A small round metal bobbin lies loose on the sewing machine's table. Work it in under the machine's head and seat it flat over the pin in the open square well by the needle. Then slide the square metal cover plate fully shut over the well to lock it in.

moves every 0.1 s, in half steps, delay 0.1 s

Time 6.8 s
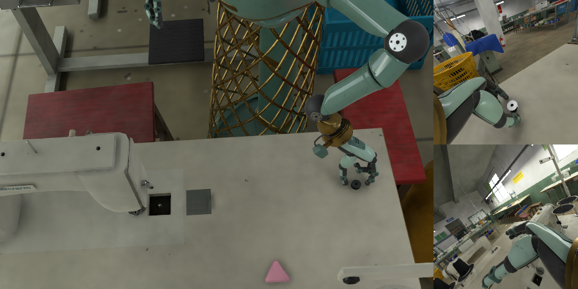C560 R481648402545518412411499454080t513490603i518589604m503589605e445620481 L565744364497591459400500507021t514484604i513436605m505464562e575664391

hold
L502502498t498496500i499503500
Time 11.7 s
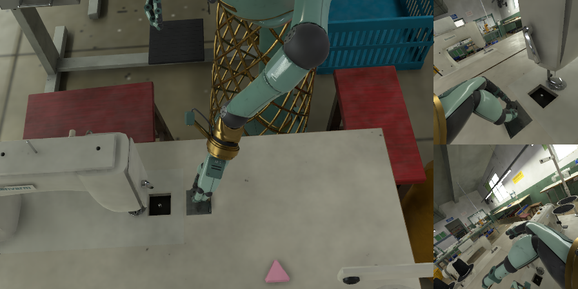C560 R482648401545518412411499454080t513490603i518589604m503589605e446619480 L476736357460592504511500599008t513476604i513448605m505462553e531652383

L460510498500518502500
L472508499500512502500
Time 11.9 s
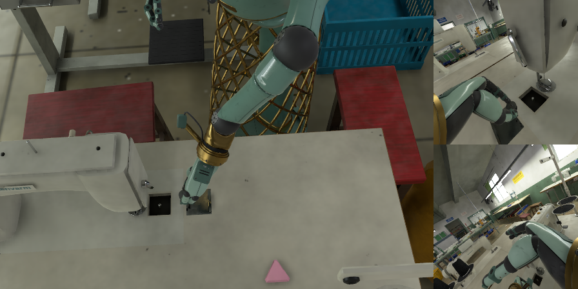C560 R482648401545518412411499454080t513490603i518589604m503589605e446619480 L471737357461592508519500598008t513476604i513448605m505462553e527654383

L482504502500508500500t501490498i501511497
L492500503t501494499i501507498
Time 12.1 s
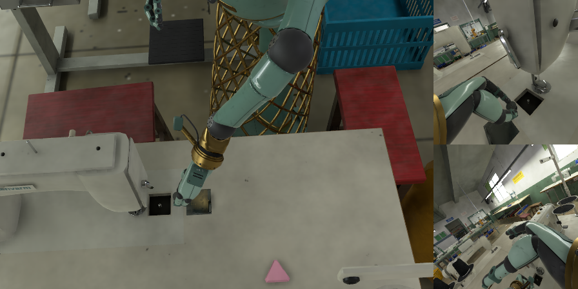C560 R482648401545518412411499454080t513490603i518589604m503589605e446619480 L468738357461592510524499597008t513476604i513448605m505462553e524656384

Lt501495499i501506498m500500501
hold
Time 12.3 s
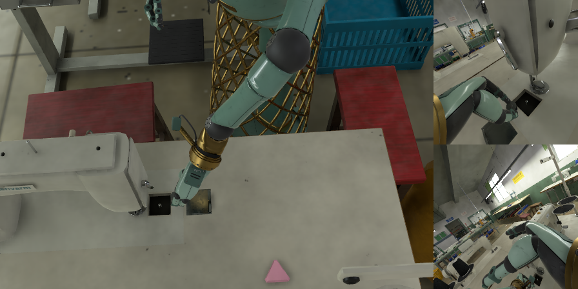C560 R482648401545518412411499454080t513490603i518589604m503589605e446619480 L467738357461592510524499597009t513477605i513448605m505462553e524656384

Lm500500502
hold
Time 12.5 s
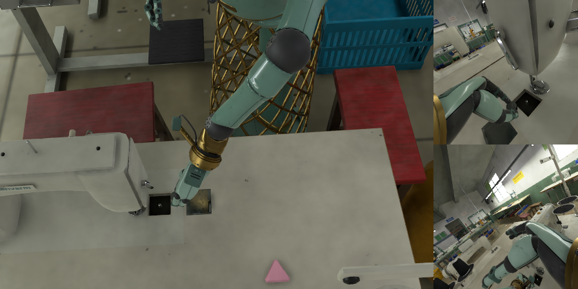C560 R482648401545518412411499454080t513490603i518589604m503589605e446619480 L468738357461592510524499597009t514477605i513448605m506463554e524656384

hold
L480508498500500502500
L462516496
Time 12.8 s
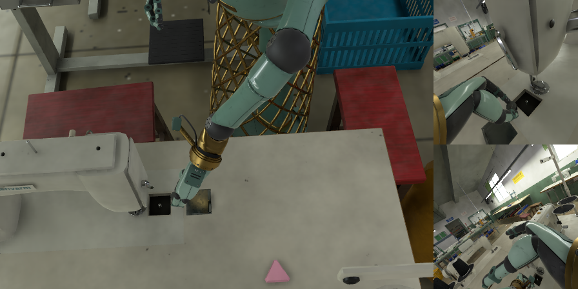C560 R482648401545518412411499454080t513490603i518589604m503589605e446619480 L468738356461592510524499597009t514477605i513448605m506463555e524656384

L458520498498500502500t500493498i501507498
L464518498t500492498i501508498
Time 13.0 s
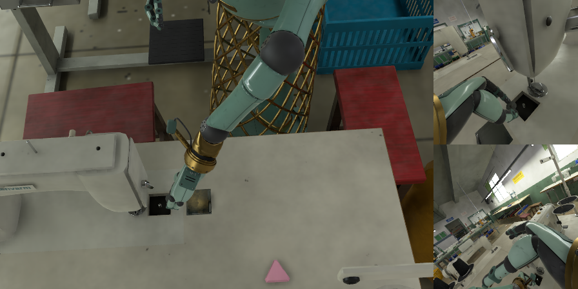C560 R482648401545518412411499454080t513490603i518589604m503589605e446619480 L462741356460591510524500597009t514477605i513448605m506463555e518660385

L478514502t501491498i502509498m500500499
L491510505t501492498i501508498
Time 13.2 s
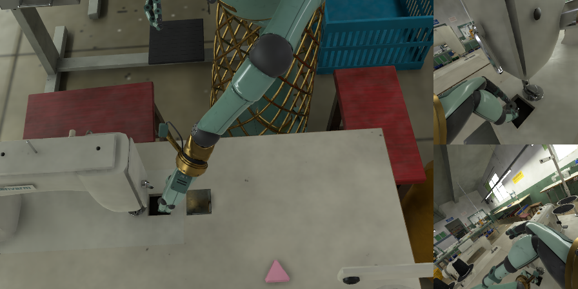C560 R481648401545518412411499454080t513490603i518589604m503589605e446619480 L459743355460591510524500597009t514476605i513448605m506463555e517661386

L498506504t501494499i501506498
Lm500500501
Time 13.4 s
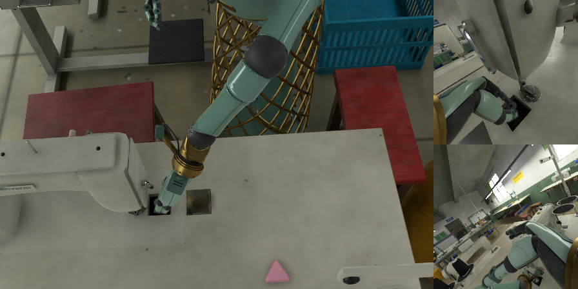C560 R481648401545518412411499454080t513490603i518589604m503589605e446619480 L458744355460591510524500597009t514476605i513448605m506463554e515663387

Lt500494499
hold
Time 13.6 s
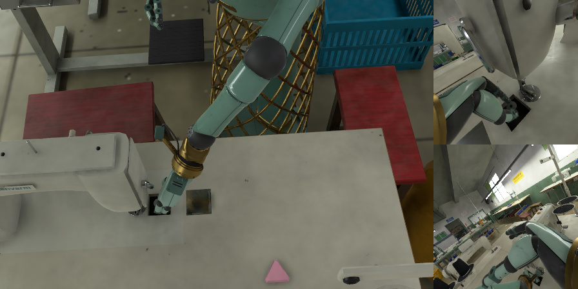C560 R482648401545518412411499454080t513490603i518589604m503589605e446619480 L458744355460591510524500597009t514477605i513448605m506463554e515663387

hold
L502504504
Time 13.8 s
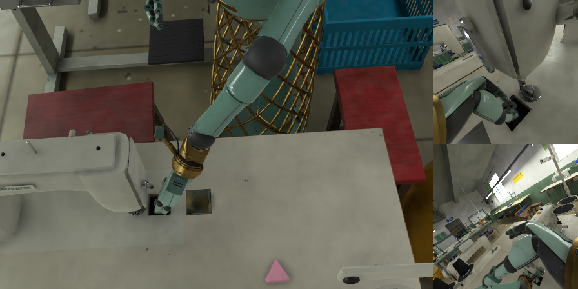C560 R482648401545518412411499454080t513490603i518589604m503589605e446619480 L458744355460591510524500597009t514477605i513448605m506463555e515663387

L502508504
L502510504
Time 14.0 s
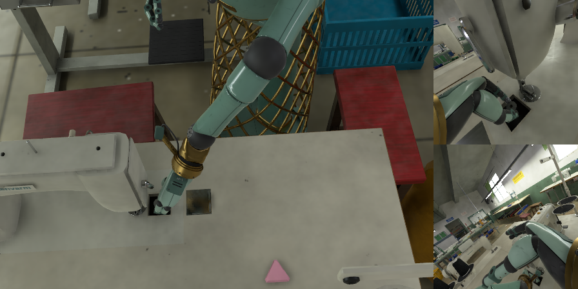C560 R482648401545518412411499454080t513490603i518589604m503589605e446619480 L458745355460591509524500597009t514477605i513448605m506463555e515664387

L502510504
L502508502
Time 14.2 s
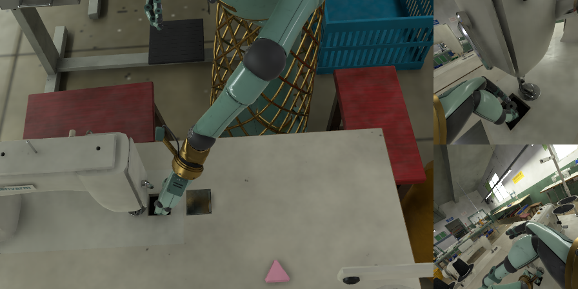C560 R482648401545518412411499454080t513490603i518589604m503589605e446619480 L458746355460591510524500597009t514477605i513448605m506463555e515665387

L502508502t500495499i500504499
L502506504t500498500i500502500
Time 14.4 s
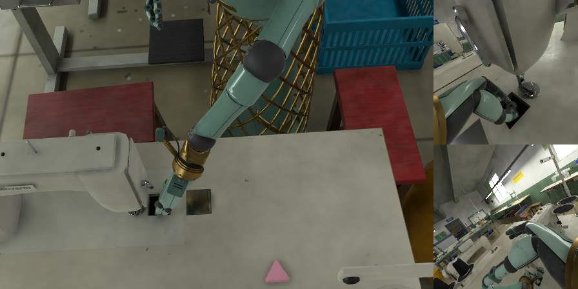C560 R482648401545518412411499454080t513490603i518589604m503589605e446619480 L458747355460591510524500597009t514477605i513448605m506463555e515666387

L502504504t500501500i500499500
Lt500502500i500498500
